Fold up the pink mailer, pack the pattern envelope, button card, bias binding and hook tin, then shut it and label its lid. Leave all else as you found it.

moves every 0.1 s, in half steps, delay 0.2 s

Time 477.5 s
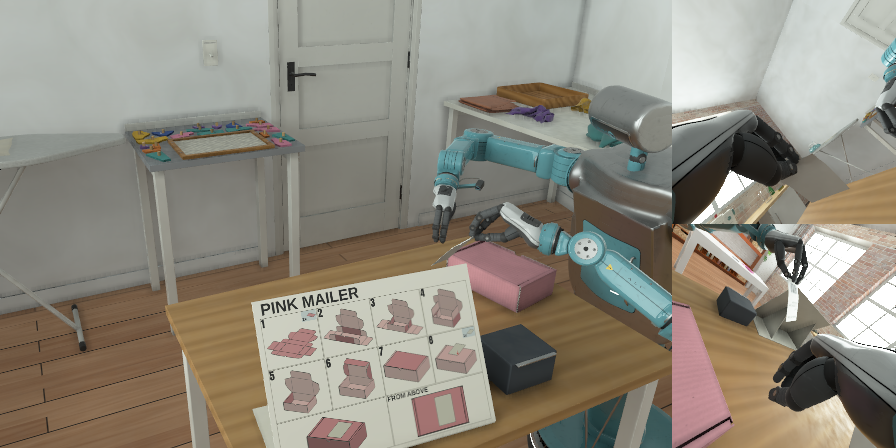C524 R567663608490595471468469410008t515535625i521558625m504559625e608630709 L575631545429557541550582472000t514461624i524453625m504448626e673654479

Li497511495 B496492507
L500500502 B493486513
B491481518
B488475524
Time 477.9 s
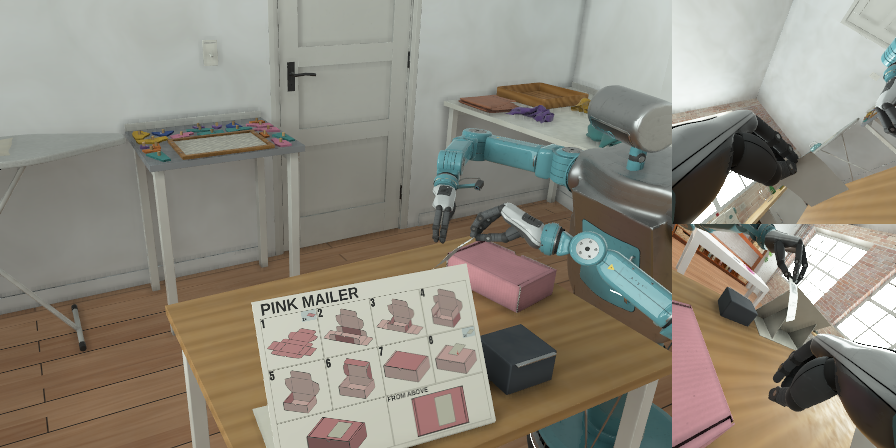C524 R568663608490595471469469410008t515535625i521558625m504559625e607630710 L576631545428557540550582473000t514460624i523452625m503448625e675654481

B485469529
L500500502498498500500 B483463534
Lt504483494m501506497 B481459538
L498500502500500500500 B480454542
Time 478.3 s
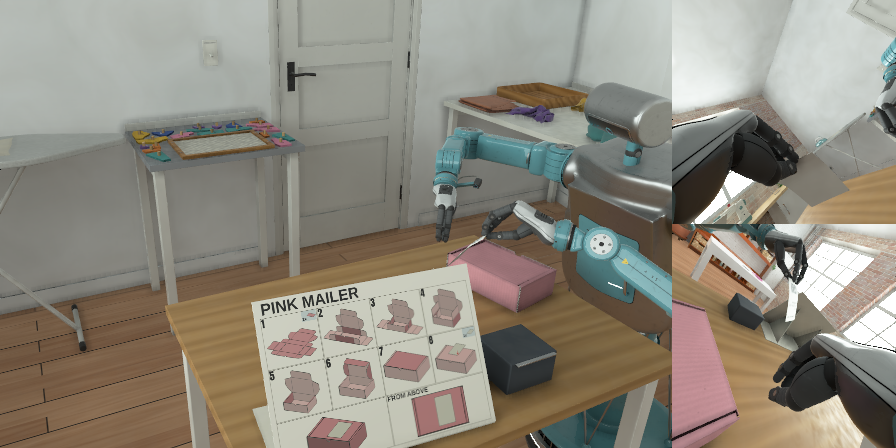C524 R570663610493595470477469408008t515535625i521558625m504559625e601630714 L583631548425557534552582477000t514460624i524452625m503448625e685654490

B478450546
B476447550
L500500500t504483493i496512494 B475443553
B474440555
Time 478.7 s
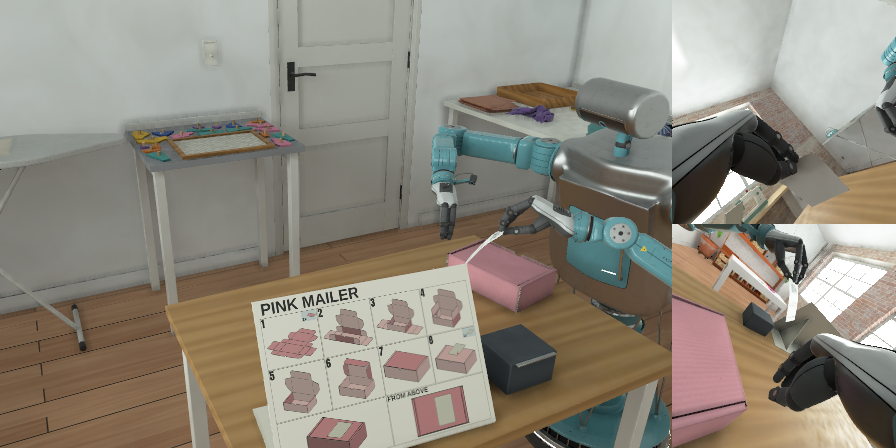C524 R572663614497595469489469405008t515535625i521558625m504559625e590630721 L593631554421557523555582484000t514460624i524452625m504448625e702654510

B474438557
B473437559
B472436560
B472435560
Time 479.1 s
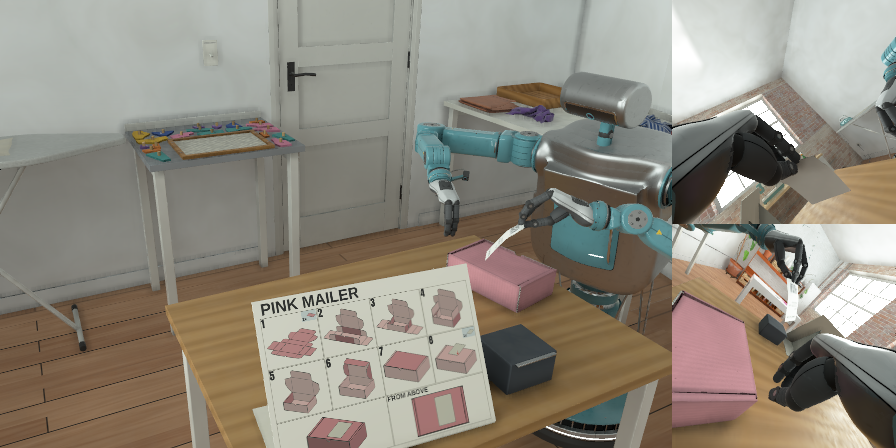C524 R575663619502595469506469405008t515535625i521558625m504559625e574630727 L606631564418557509557582494000t515461624i526454624m504448626e720654539

B472435559
Lt505482493i494511494m501507496 B473437559
B473438558
B474440556
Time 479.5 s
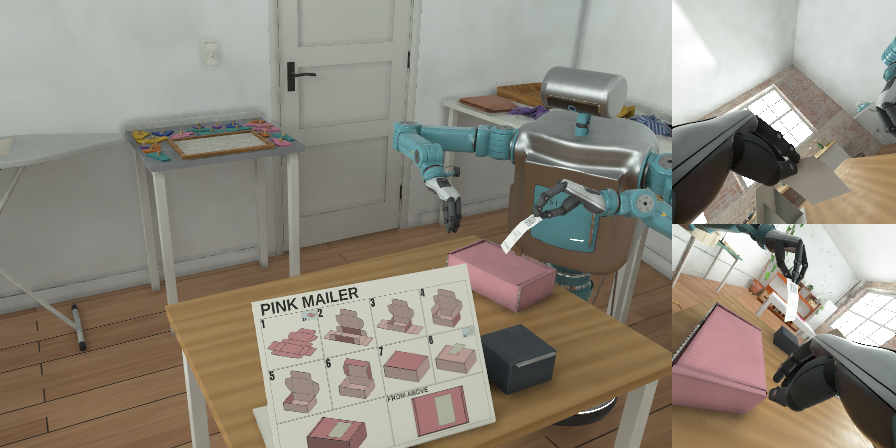C524 R576663625508595470524469408008t515535625i521558625m504559625e556630731 L618631577418557493557582505000t515461624i525454624m504448626e735654573

Lt506482493i499512495 B475442553
B476445550
B477449548
B479453544
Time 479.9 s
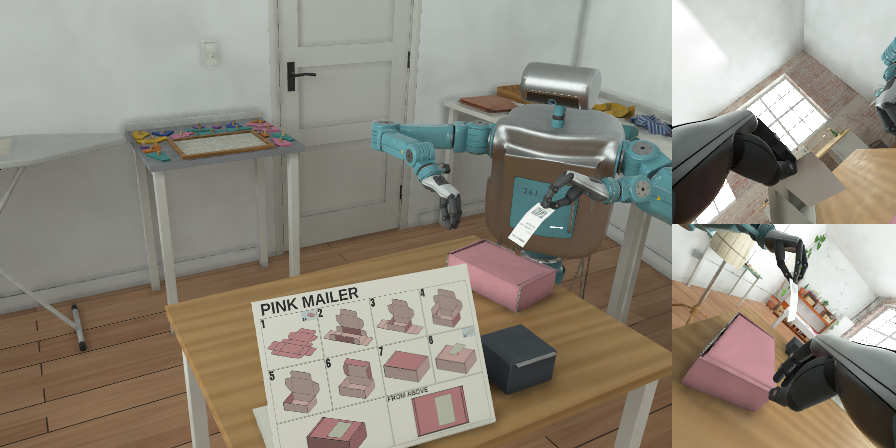C524 R577663630513595472539469413008t515535625i521558625m504559625e538630731 L626631590421557479555582514000t514461624i520452625m504449625e742654607

B481458540
B483463535
B485468530
B487473525
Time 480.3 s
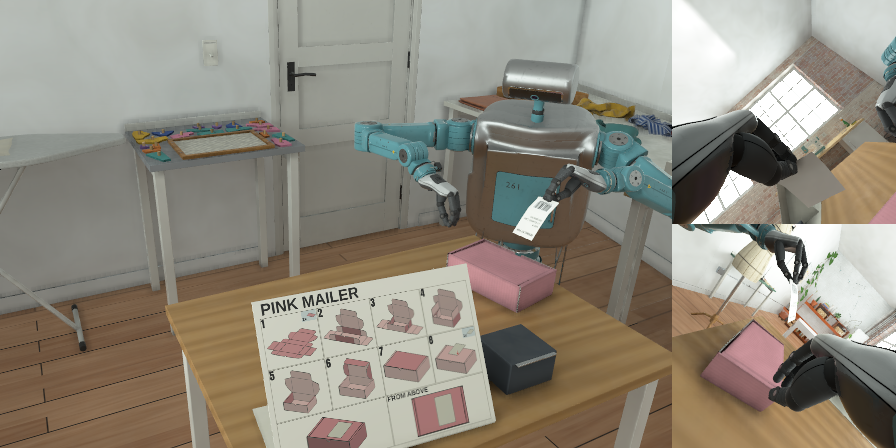C524 R577663634517595474550469419008t515535625i521558625m504559625e524630729 L631631601424557469553582522000t515461624i520452625m504449625e743654635

Lm500505498 B490478520
B492484515
B495491509
hold
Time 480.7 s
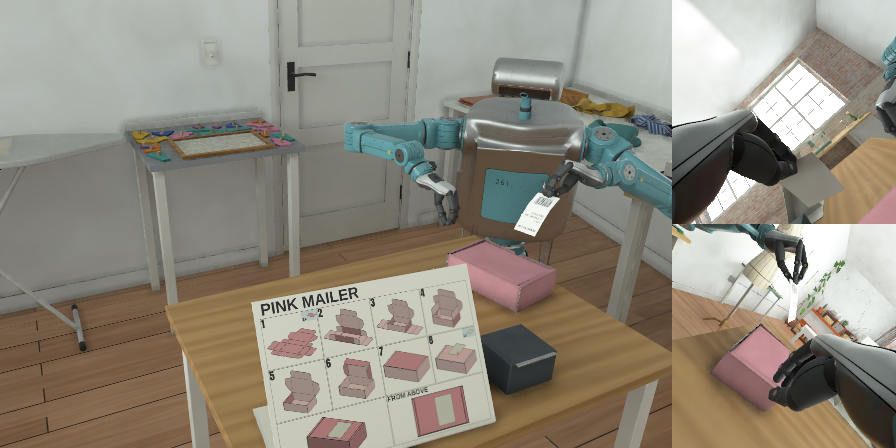C524 R576663637519595475556469423008t515535625i521558625m504559625e516630727 L632631607427557463551582525000t515461624i520452625m504449625e742654651

hold
hold
hold
hold
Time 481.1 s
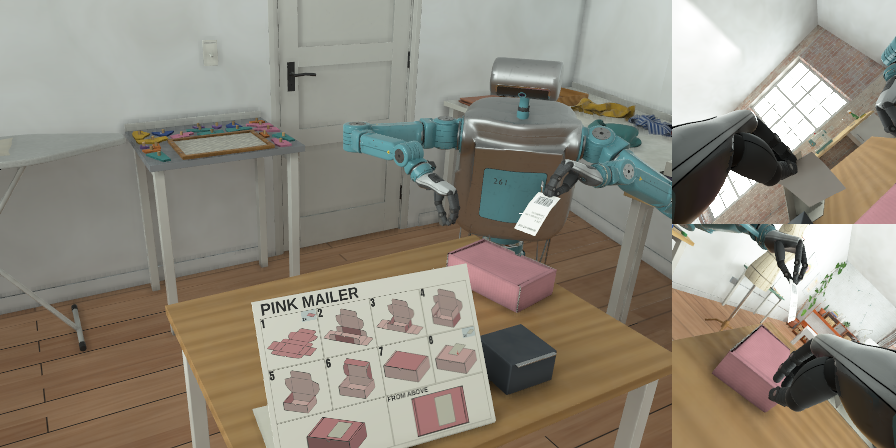C524 R577663637519595475557469424008t515535625i521558625m504559625e515630727 L633631608427557463551582526000t515461624i520452625m504449625e742654654

R511510477496498496500 L472516504500494500500
R519520457491496493500 L442532508500488500500
R522530444490496493500 L420542509500482500500
R523534448490496493500 L417542511500480500500
R516538467492496495500 L419546513500480500500
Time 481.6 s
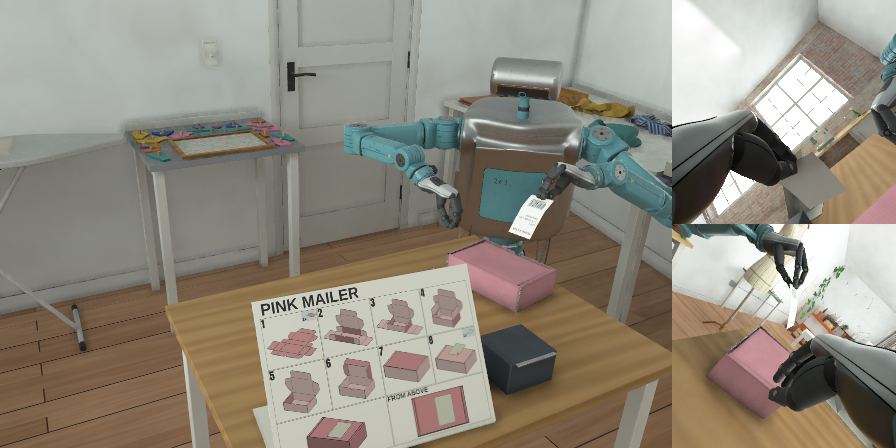C524 R579665632522594473557465426008t515535625i521558625m504559625e516632723 L627634609429558460550582528000t515461624i520452625m504449625e735660653

R507538484 L427550511500482500500
R502530496 L448548509500488500500
R500522500 L474542506
R500518500 L492528501498498500500
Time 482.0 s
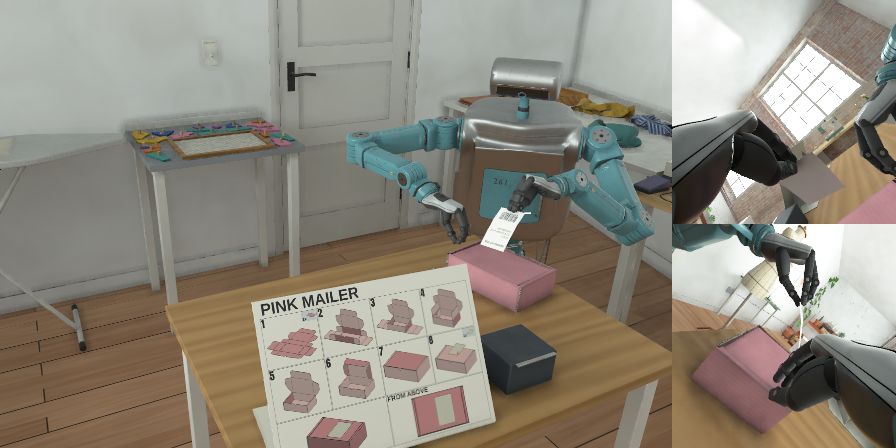C524 R582673624526591469558459429008t515535625i521558625m504559625e518637717 L610644611435558451546582535000t515461624i520452625m504449625e713676655

R500514500
R498512500m500500501 L498502500
hold
hold
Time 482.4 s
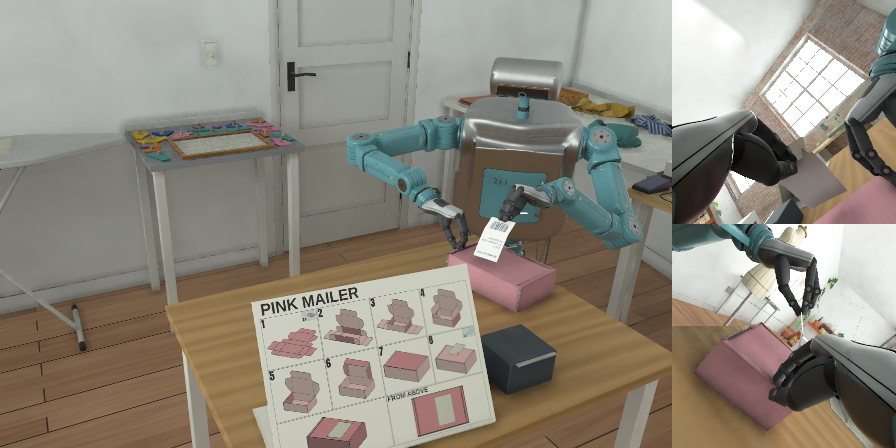C524 R582676624526591468557459429008t515535625i521558625m504558625e518638717 L607650611436557448545582535000t515461624i520452625m504449625e709680659

hold
hold
hold
L500500498
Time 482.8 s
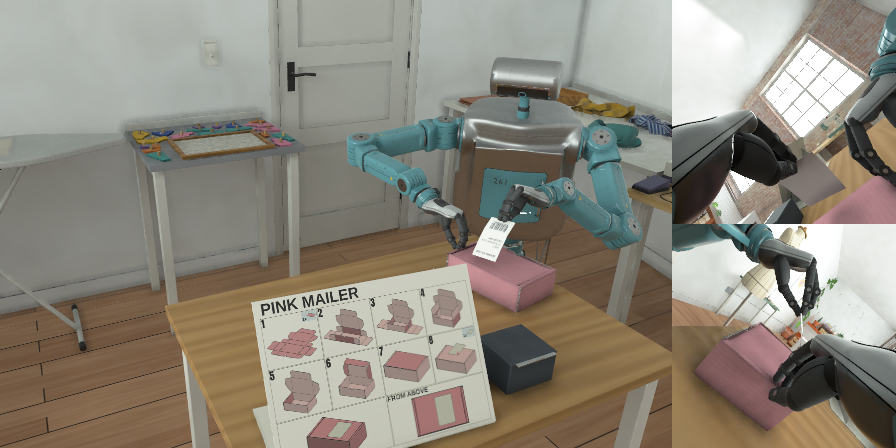C524 R582676624526591467557458430008t515535625i521558625m504558625e518638717 L607650611436557449545582536000t515461624i520452625m504449625e709681659

L500500496
hold
L500500498
Rm500500502
L500502500502498502500t504482493i499513494
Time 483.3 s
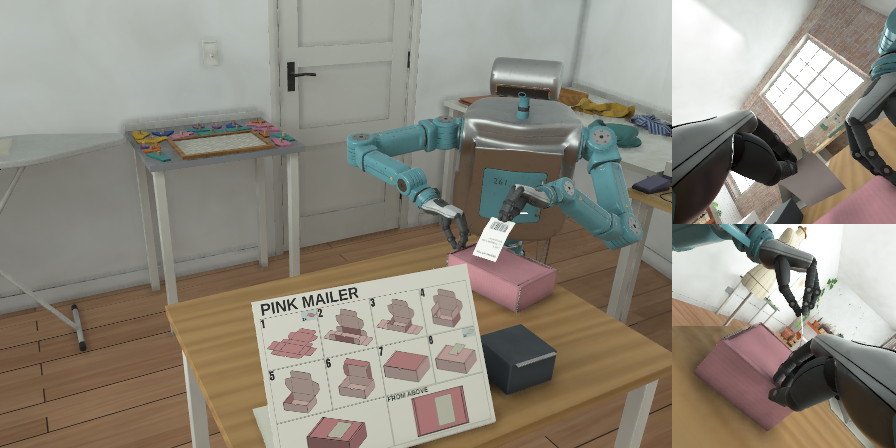C524 R582676624526591467557458430008t515535625i521558625m504558625e518638717 L607650611436557449545582536000t515461624i520452625m504449625e709680659

L502506500508496505500
L502512500513496509500
Rm499500501 L504516500513496511500
L504518502513496511500
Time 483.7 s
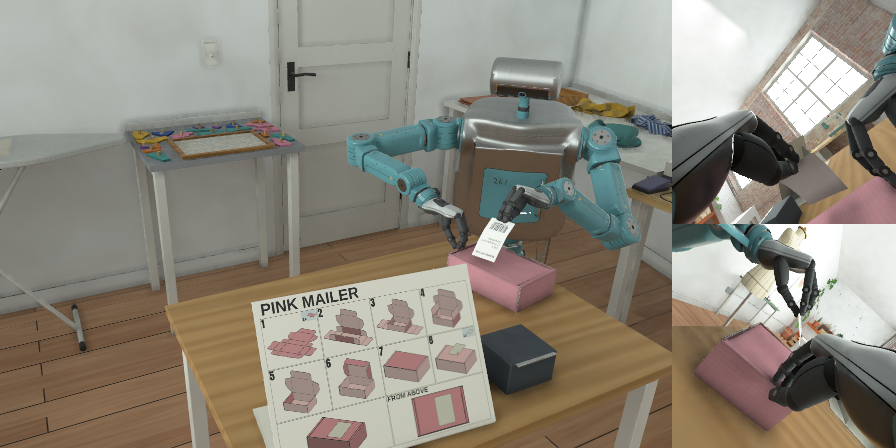C524 R582675624526591467557458430008t515535625i521558625m504558626e518638717 L607651611436558450542582539000t516461624i525453624m504449625e709682660

Lt503482493i494512493
L500504498502498502500
hold
Lt505482493i498512494
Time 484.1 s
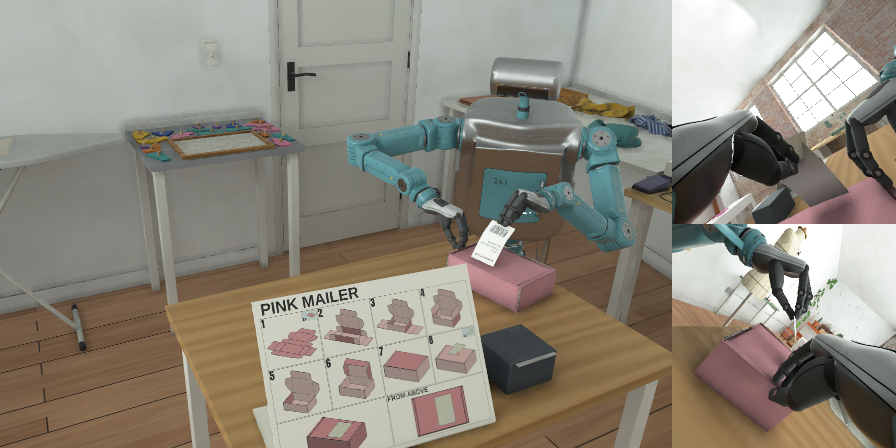C524 R582675624526591467557458430008t515535625i521558625m504558626e518638717 L608653612433557452536581546000t515461624i523453624m504449625e708686664

L498502498
Rm501500500 L494504496504496502500
L492506497506492504500
L494508498i495513493m501506496
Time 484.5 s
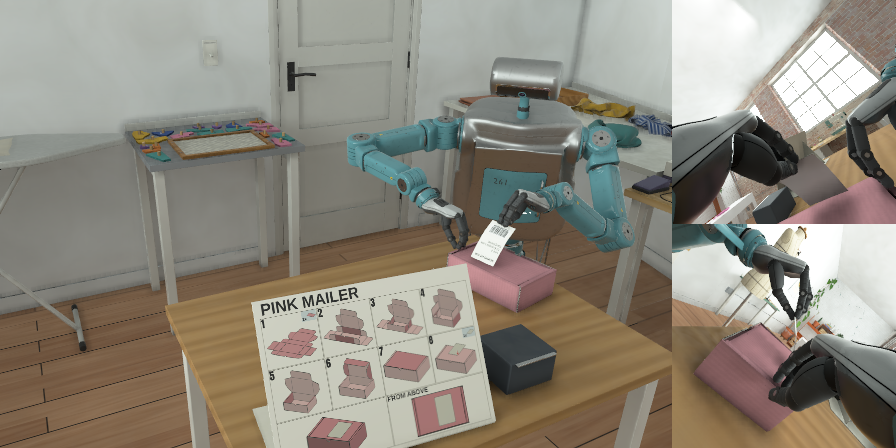C524 R582675624526591467557458430008t515535625i521558625m504558626e518638717 L608653612433557452536581546000t515461624i524453624m504449625e707686664

L500510500
L506516504
Rm499499501 L513522509t505482493i497513494m500506497
L517528513
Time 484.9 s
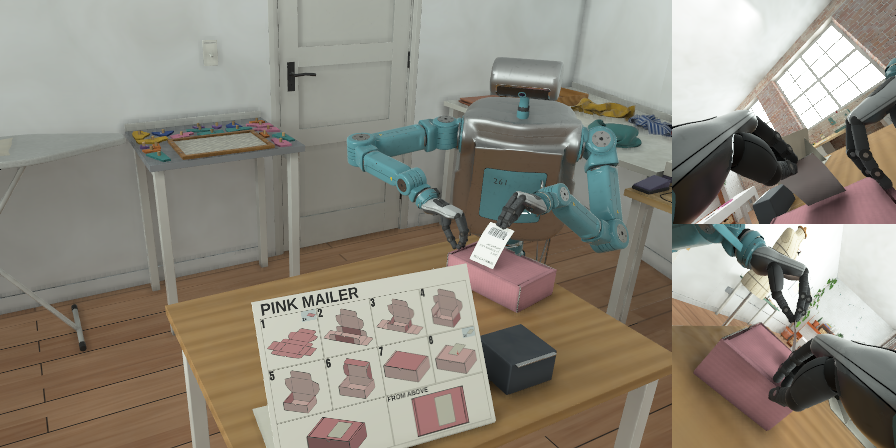C524 R582676624526591467557458430008t515535625i521558625m505559625e518638717 L607655612434557451533580549000t514461624i522453624m504449625e704688666

L519532515
L519534515e528516524
L517536513e526516524
L513536511e522516527
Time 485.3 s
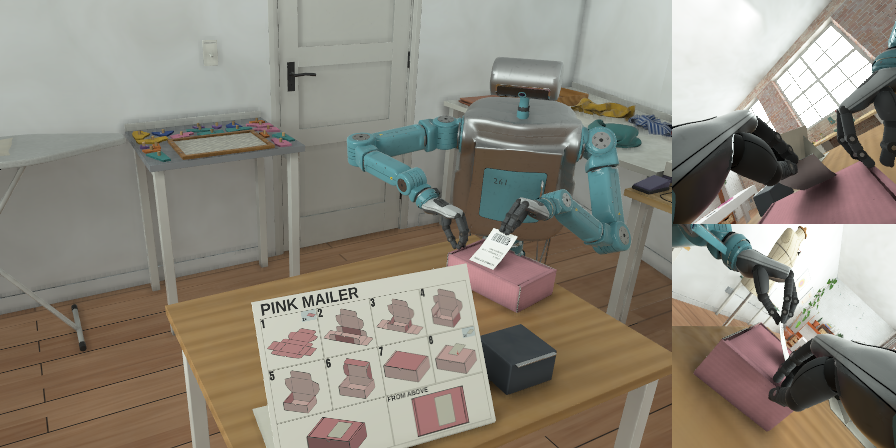C524 R582675624526591467557458430008t515535625i521558625m504558625e518638717 L611661615434557451533580549000t515461624i523453624m504449625e709691671

L511538509e518516527
L509534507e514512525
L506528504e511510519
L504516502e505506510
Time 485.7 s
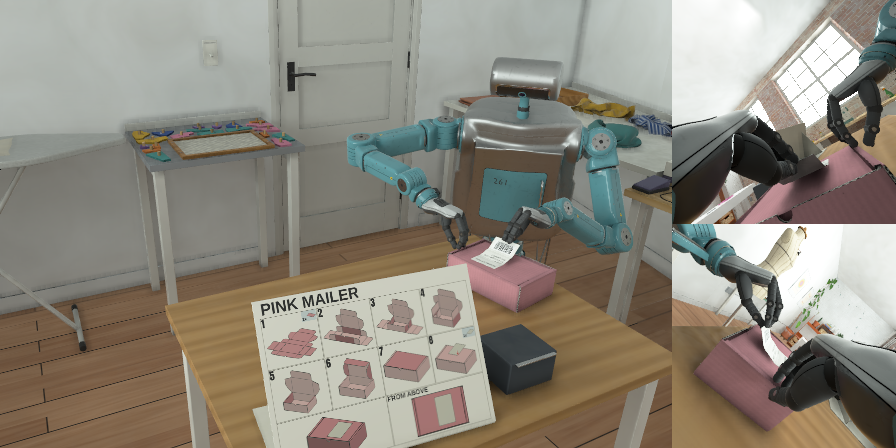C524 R582675624526591467557458430008t515535625i521558625m504558625e518638717 L614669617434557451533580549000t515461624i523453624m504449625e713695676

Le502502504
hold
hold
L493494490509502487500t505486495i497511495m501505498
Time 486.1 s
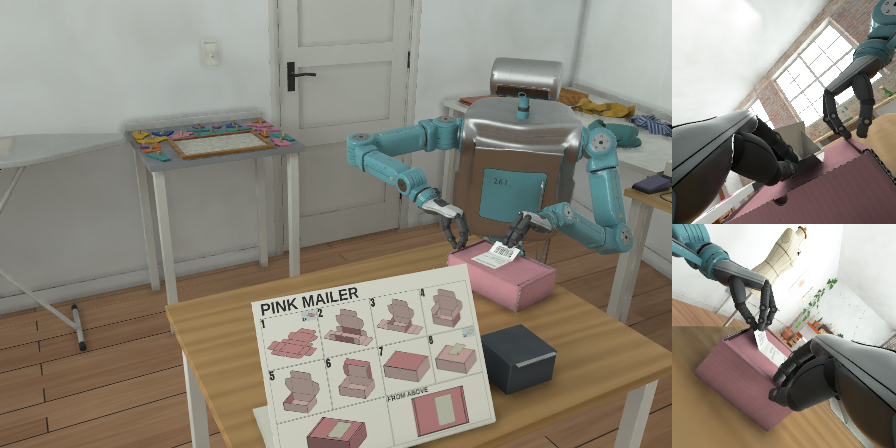C524 R582675624526591467557458430008t515535625i521558625m504558625e518638717 L615671618434557451533581549000t515461624i523453624m504449625e715696679

Rm501500500 L489488483518506475500t502495499i499503499m500502500
L489484483522508471500t500501500i500499500m500499500
L489488485522508469500t499501500i499499500m499498500
L487490487522508469500t499502500i500498500m500497500
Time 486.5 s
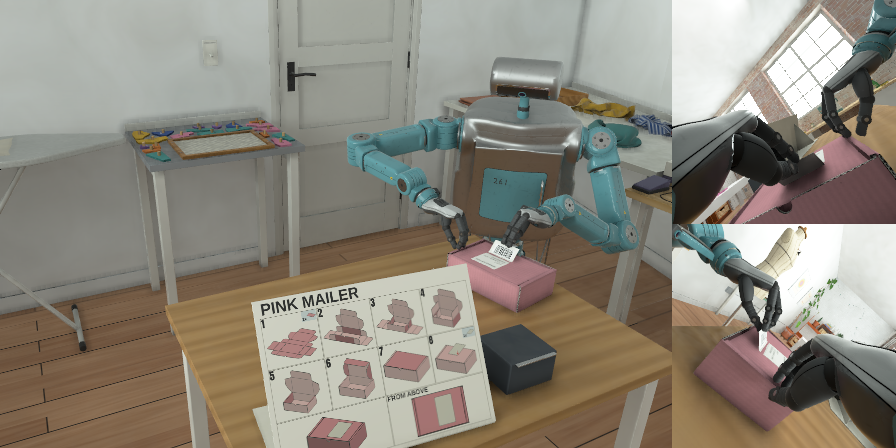C524 R582675624526591467557458430008t515535625i521558625m504558625e518638717 L614670616440568458543572554000t516462624i524452625m504449625e715691671

L487494487522508469500t499502500i500497500m500497500
Rm499500501 L485496487520508469500t499506500i501492500m500493500
L485500485520506467500t499513500i501485501m500488500
L487504489522506467500t499522500i500486501m500485500
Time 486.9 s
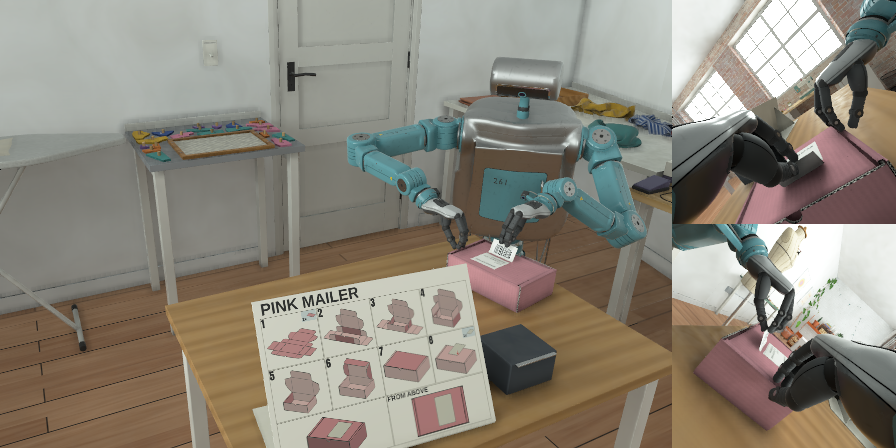C524 R582676624526591467557458430008t515535625i521558625m505559625e518638717 L612668614456585473561551561001t516463624i523450625m504446625e711678657

L489508491522506469500t499529499i498481500m500483500
L492512495520504469500t499531497i498480500m500486500
L494510498518504471500t500530496i498478500m500484501
L498510502518504471500t500519497m500486500
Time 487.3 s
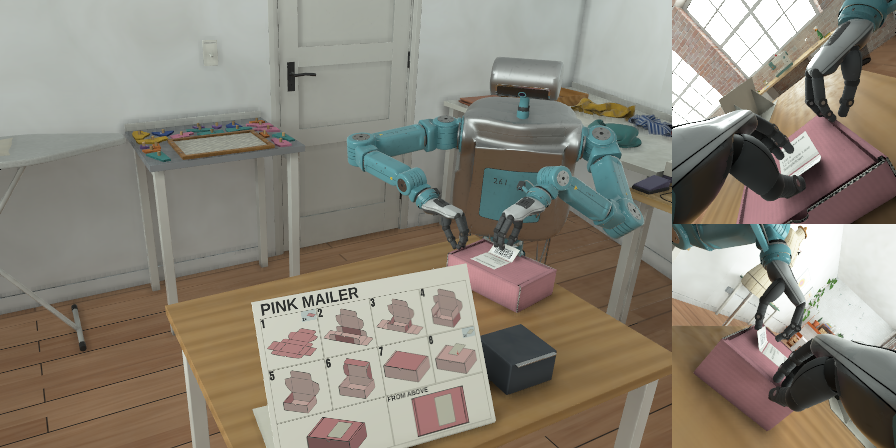C524 R582676624526591467557458430008t515535625i521558625m504558625e518638717 L610670613477597488573525564043t515487624i523431625m504428625e702666649

L498512502518504469500t500497501
L494514498518504469500t500487503
L492516497516502473500t500487503
L494512498509502483500
